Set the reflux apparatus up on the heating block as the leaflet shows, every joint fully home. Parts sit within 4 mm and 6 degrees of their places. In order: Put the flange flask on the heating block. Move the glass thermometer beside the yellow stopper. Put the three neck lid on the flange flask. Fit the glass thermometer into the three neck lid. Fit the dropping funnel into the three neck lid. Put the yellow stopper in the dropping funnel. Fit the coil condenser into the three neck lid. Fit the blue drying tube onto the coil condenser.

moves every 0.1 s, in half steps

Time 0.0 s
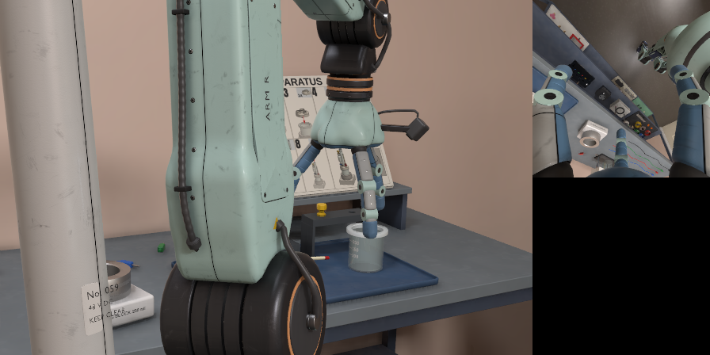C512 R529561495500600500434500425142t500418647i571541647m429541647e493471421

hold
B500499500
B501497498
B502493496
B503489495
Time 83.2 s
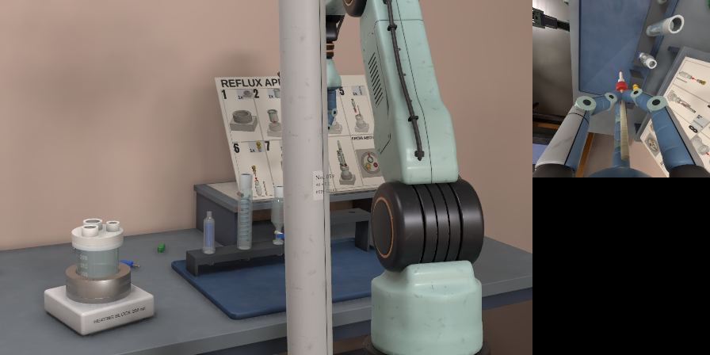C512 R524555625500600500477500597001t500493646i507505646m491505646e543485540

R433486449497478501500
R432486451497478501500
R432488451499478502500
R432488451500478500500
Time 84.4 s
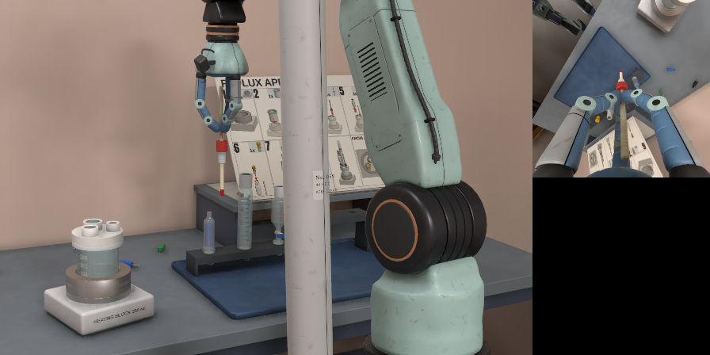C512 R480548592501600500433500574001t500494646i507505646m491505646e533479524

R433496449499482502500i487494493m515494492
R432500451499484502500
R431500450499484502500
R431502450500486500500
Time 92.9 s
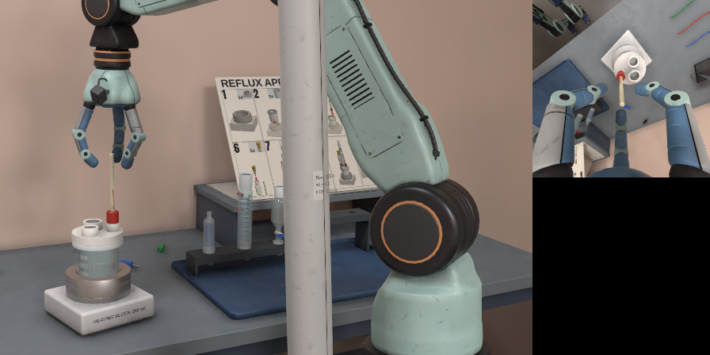C512 R438557561498600500414498552046t500469647i527515647m474515646e515485521

R509458509498502499500
R520466518498504499500
R533478529501506498500
R546486539501510498500
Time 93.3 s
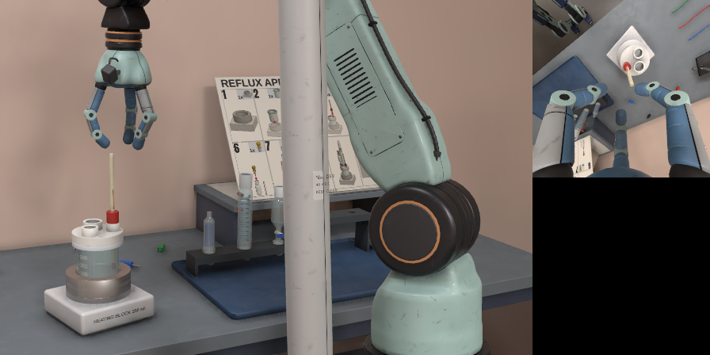C512 R444551566499600500416499555046t500469647i527516647m474515646e518483521

R558496551500512500500
R567502560500514500500
R574506563501514498500
R572508562501514498500
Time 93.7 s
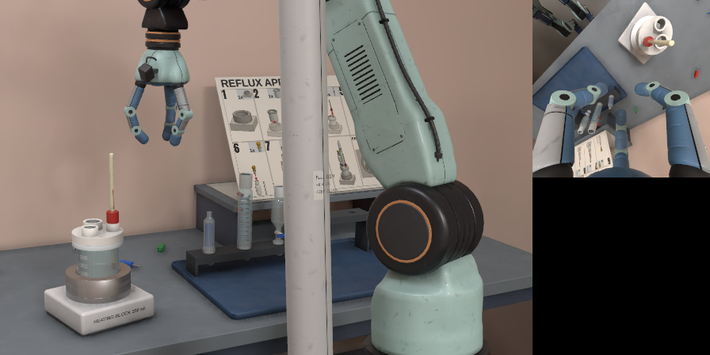C512 R458551579499600500422499563046t500469647i527516647m474515646e525481523

R572510562501514498500
R572512564501514498500
R569512565501514498500
R569514565501514498500
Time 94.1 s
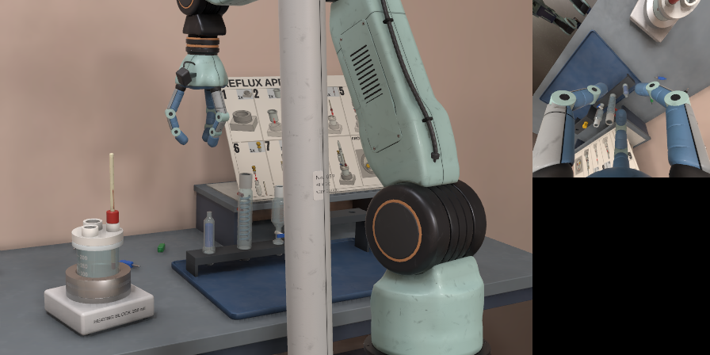C512 R474554593499600500430500571046t500469647i527516647m474515646e530481526

R565520568501512498500
R564526572501510498500
R561530573501510498500
R557530571501510498500
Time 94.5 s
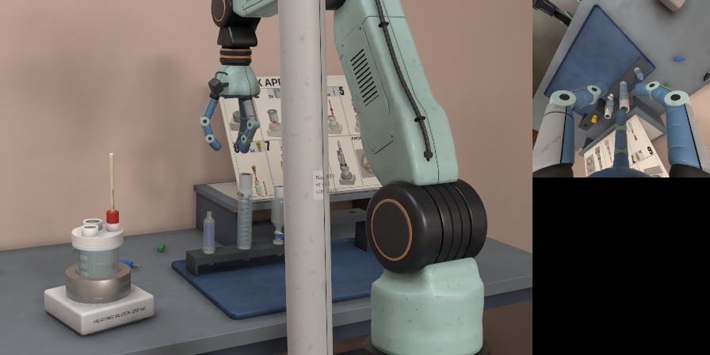C512 R488559609500600499436500577046t500469647i527516647m474515646e532483534

R556532570501510498500
R556532570500508500500
R556532570500508500500
R551532566503508499500
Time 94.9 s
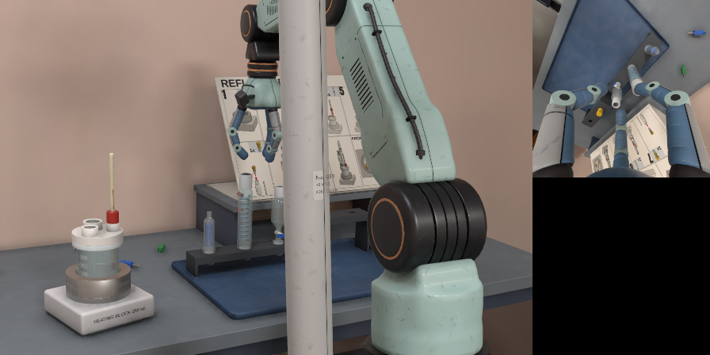C512 R500566624500600499441501581046t500469647i527516647m473515646e533489544

R545534559503508499500
R538534551503506499500
R527536541
R520536533
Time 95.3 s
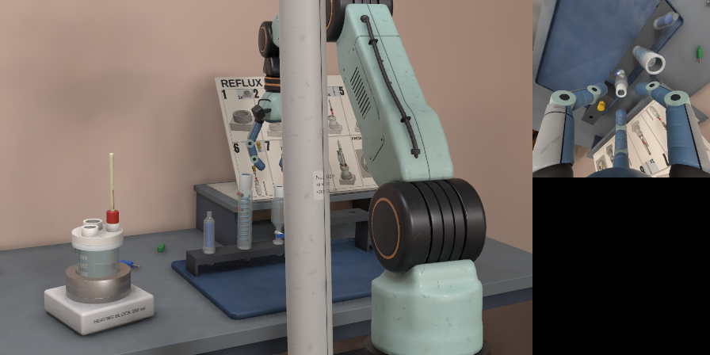C512 R508574634500600500444500583046t500469647i527516647m473515646e534495552

R511536523500502500500
R508536515
R505534509
R502532505
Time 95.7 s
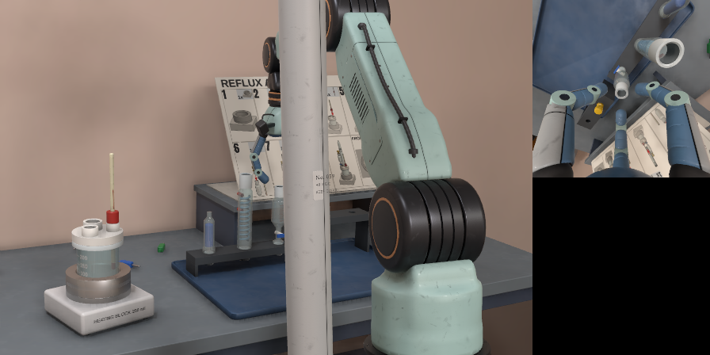C512 R509582637500600499444501583046t500469647i527516647m473515646e534499557

R501530503
R500530500
R500530500
R500530500
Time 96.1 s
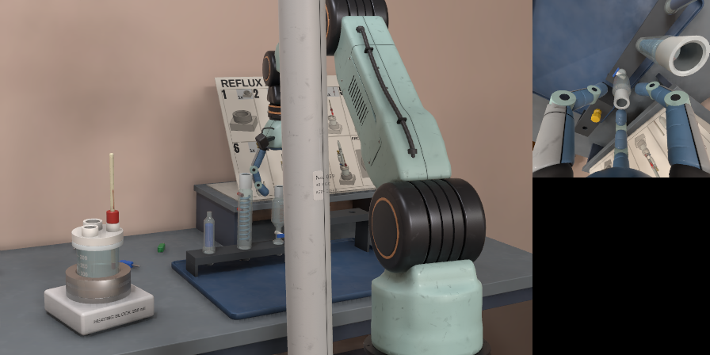C512 R509588638500600500444500583046t500469647i527516647m473515646e534501558

R500530500
R500528500
R500524500
R500520500
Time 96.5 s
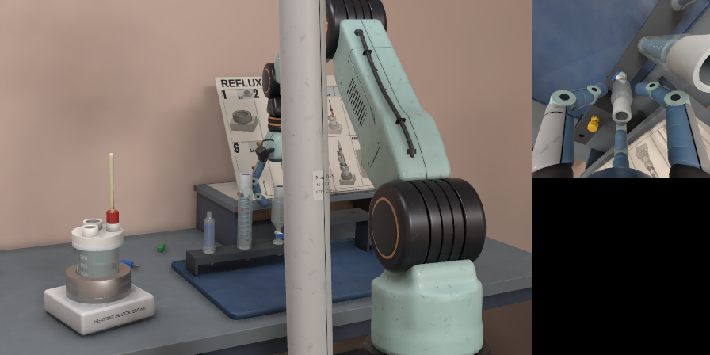C512 R509594638500600500444500583046t500469647i527516647m473515646e534502559

R500514500
R500508500
hold
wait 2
Rt500502500i498499500m502499500
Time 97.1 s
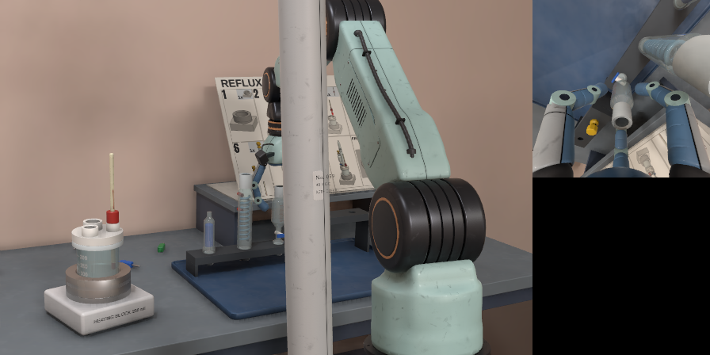C512 R509596638500600500444500583046t500469647i527516647m474515646e533503560

R498502499t500506498i492496497m507496498
Rt500502499i497499499m502499499
R499502497t500507498i492495497m507496497
Rt500500501i500500501m500500501
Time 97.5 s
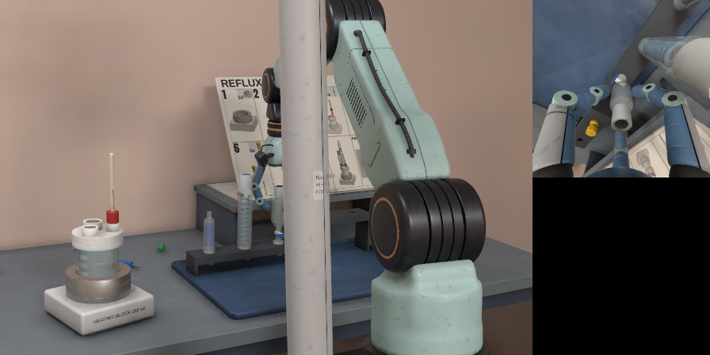C512 R509596637500600500444500583033t500475645i520512644m479512644e533503560

Rt500504499i496497499m505497499
Rt500502501i500500502m500500502
Ri499499502m501499502
Rt500502501i503502501m497502501
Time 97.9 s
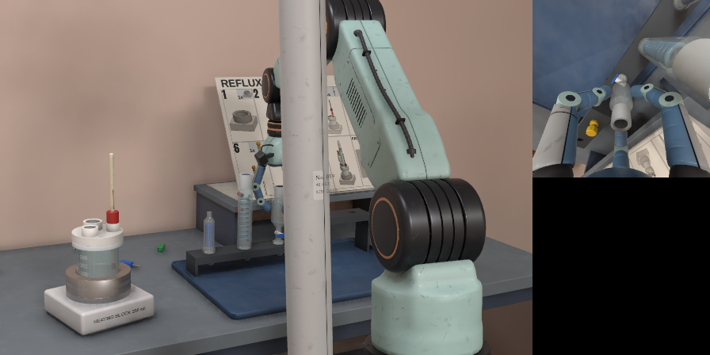C512 R509596637500600500444500583031t500477646i520512647m479512647e533503560

Rt500503500
Rt500504500m498502500
Rt500504500i501501500
Rt500504500
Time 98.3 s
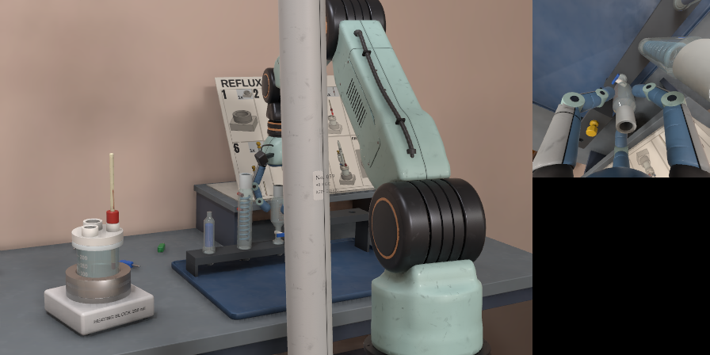C512 R509596637500600500444500583032t500481646i523513646m477513646e533503560

Rt500504500
Rt500504500
Rt500504500
Rt500504500
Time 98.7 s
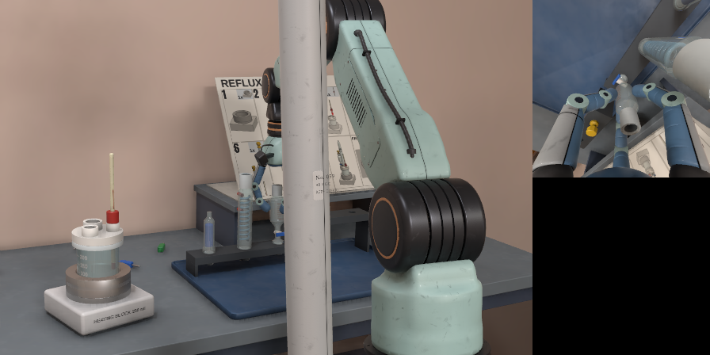C512 R509596637500600500444500583029t500486646i523513646m477514647e533503560

Rt500501499i498498499m503498499
Rt500505497i491495497m510494496
Rt500510494i485491493m515491493
Rt500511494i485491493m515491493
Ri485492493
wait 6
Rt500505498i493496497m507496497
Rt500501500i499500500m501500500
Rt500498500i502501500m498501500
Rt500496500i503502500m497502500
Rt500495500i504502500m496502500
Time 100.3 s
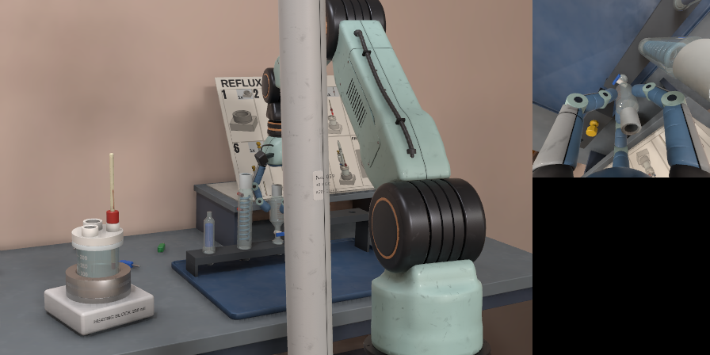C512 R509596637500600500444500583029t500485646i523513646m477513646e533503560

hold
Rt500494500i499500500m501500500
Ri497498500m503498500
hold
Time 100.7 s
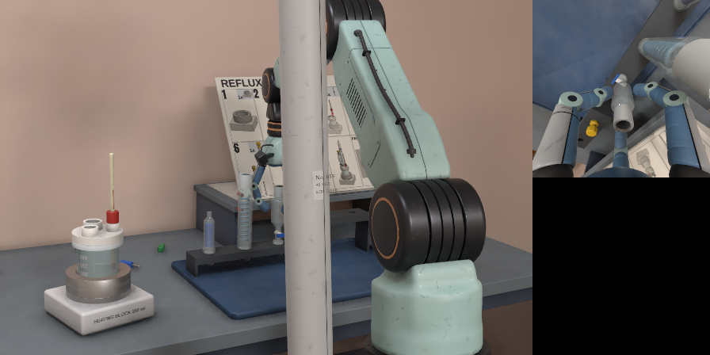C512 R509596637500600500444500583036t500478646i524513646m476513646e533503560

Rt500498500i498499500m502499500
Rt500497500
Ri500501500m500501500
Rt500498501
Rt500498501i501501501m499501501
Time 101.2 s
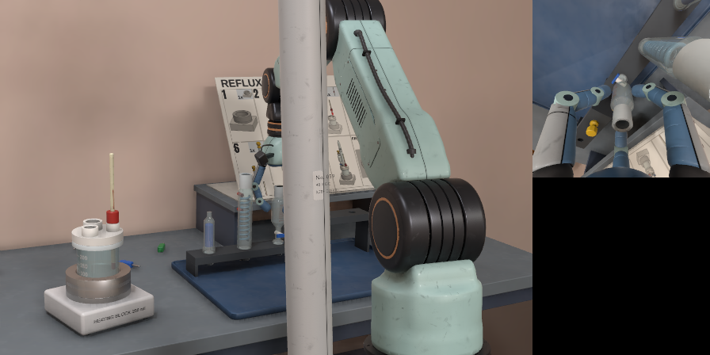C512 R509596637500600500444500583037t500473647i523513646m477513647e533503560

hold
Rt500505500i497498500m504498500
Rt500505500i496498500
Rt500501499i498499499m502499499
Rt500505498i493496497m507496497
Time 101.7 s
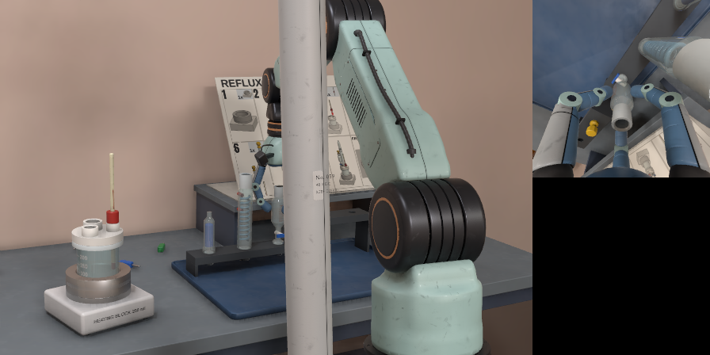C512 R509596637500600500444500583031t500477646i521512646m480512646e533503560

Rt500509497i488493495m512493495
Rt500512496i484491493m516491493
hold
Rm514492493
Rt500509496i487493494m512493494
Ri488494495m511494495
Rt500508497i489494495
Rt500507497m510495495
Ri490495495
Ri490495496m509495496
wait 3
R499498502
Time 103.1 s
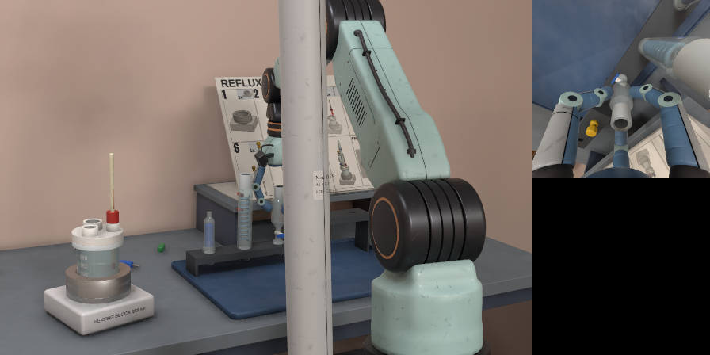C512 R509596637500600500444500583027t500479646i519511646m482510646e533503560

R497496501
R500494500
R500492500
R499492502
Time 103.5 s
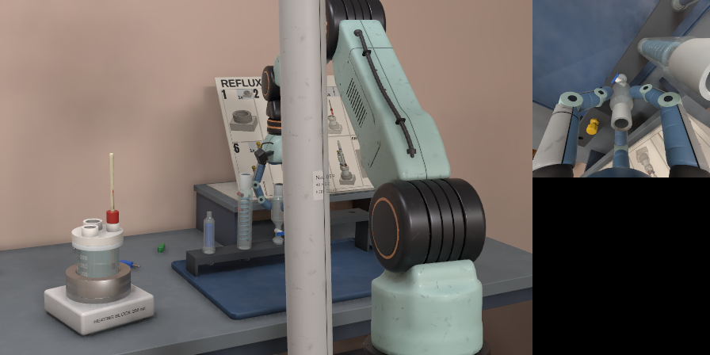C512 R509595637500600500444500583027t500479646i519511646m482510646e533503560

R499490502
R500488500
R501488498
R501490498
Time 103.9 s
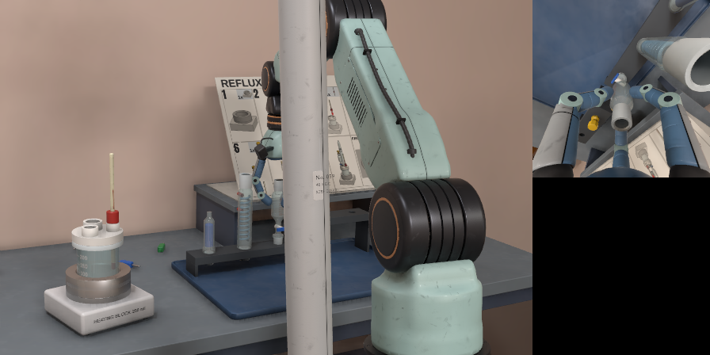C512 R509592637500600500444500583027t500479646i519511646m482510646e533502559

R500490500
R499488502
R500488500
R500490500
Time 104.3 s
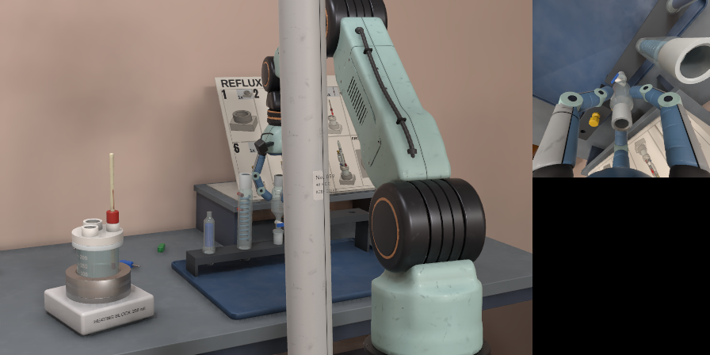C512 R509590637500600500444500583027t500479646i519511646m482510646e534501558

R500490500
R500490500
R500490500
R500492500
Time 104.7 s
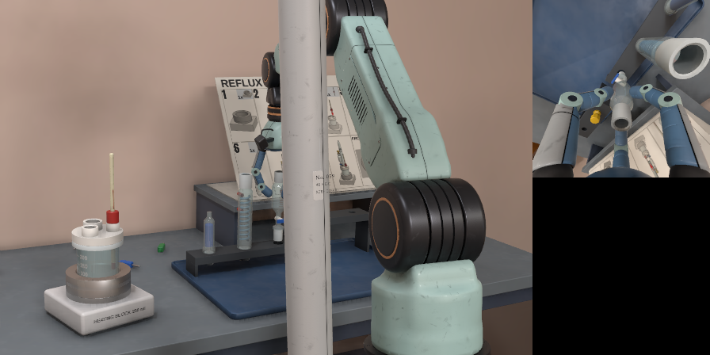C512 R509588637500600500444500583027t500479646i519511646m482510646e534501558

Ri490494495m510496495
hold
hold
R502494496
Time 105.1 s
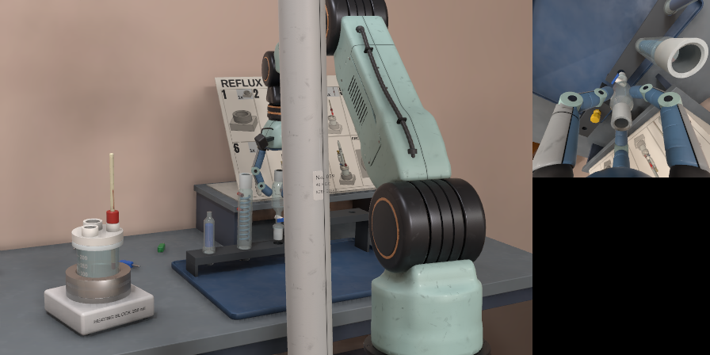C512 R509588637500600500444500583027t500479646i519511646m482511645e534501558

R503488493t500508497i488494495m511494496
R504480486500498500500
R506472478
R508466468498498499500
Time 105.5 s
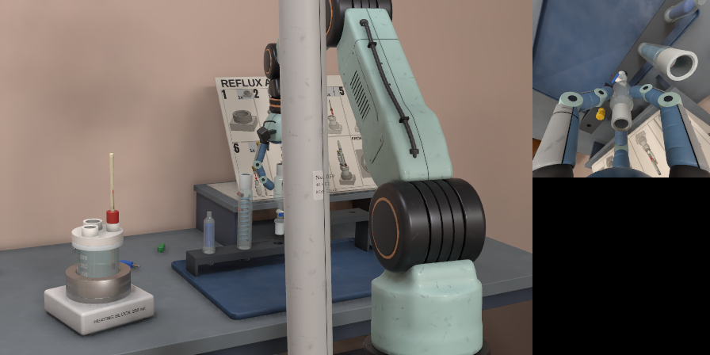C512 R510583634500600500444500583027t500479646i519511646m482511646e535497555

R508458460497498501500
R506454450497496501500t500506497i490495495m509495495
R502452444498496499500i490495496m509496496
R494454442500496500500i491496496
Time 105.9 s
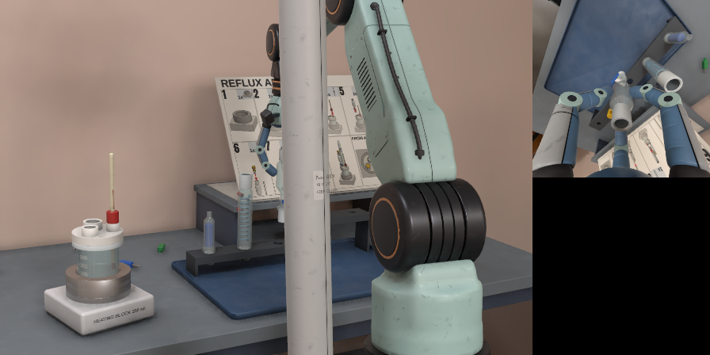C512 R511573622500600499441501581027t500479646i519511646m482511646e537489545

R488458441500494500500i490495496m510495496
R480466440498494499500t500508497i488494495m511494495
R471472440498496499500i487494494m512494494
R463476443498496499500
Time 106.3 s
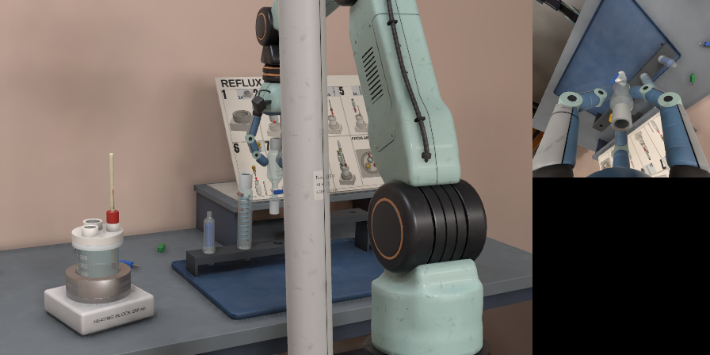C512 R507566611500600499439501579027t500479646i519511646m482511646e538482533

R456478442498494499500
R453480440499494502500
R451482440499496502500
R450480441498496499500
